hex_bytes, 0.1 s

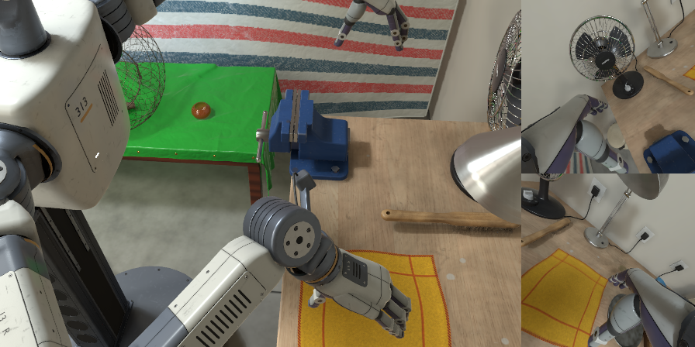R 112 676 335, 0 100 0, 99 0 -13, 96, tips 15 -12 123, 21 106 124, 4 106 125, -13 107 122, -28 104 102. L 192 577 844, 0 100 0, -99 0 13, 96, tips 15 12 123, 21 -106 124, 4 -106 125, -13 -107 122, -28 -104 102. Base. Camera 1252, -3 75 66, 100 4 0

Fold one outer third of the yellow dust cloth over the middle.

7FC7FB80680080080000080080080080080080080080080080080080080080080080D804806800800800000800800800800800800800800800800800800800800800800800800
